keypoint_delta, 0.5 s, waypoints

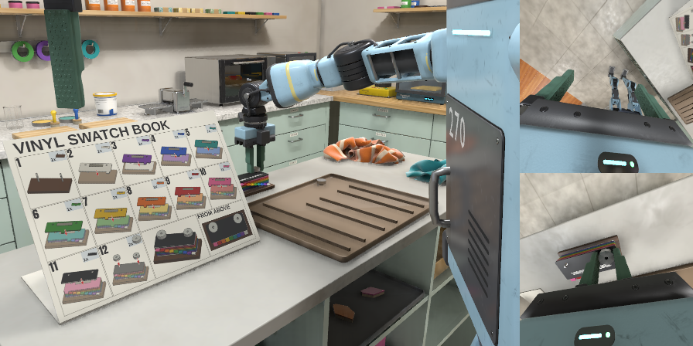R -14 376 1231, 0 100 0, 77 0 64, 26. L -165 49 306, 0 100 0, 19 0 98, 110. Base. Camera 434, 0 30 95, 100 0 0

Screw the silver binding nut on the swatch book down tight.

R500505501515499534484499464 L499500501501501499501501499 B500500500
